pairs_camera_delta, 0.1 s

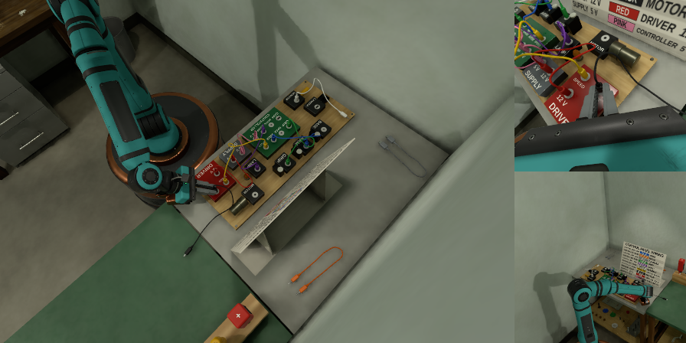R -151 60 1067, 79 18 59, 11 89 -43, 11. Camera 1019, -7 -43 -90

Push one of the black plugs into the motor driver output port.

position x=+0 y=+0 z=+0 rotation rx=+0.1 ry=+0.0 rz=+0.0 grip=+15
